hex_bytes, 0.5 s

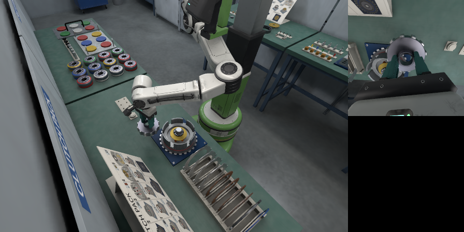R -124 697 568, 0 100 -1, -77 0 64, 42. Base. Camera 1721, 1 75 66, 100 -1 0

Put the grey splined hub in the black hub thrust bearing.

4133BB7488167FEA8BA7C800800800
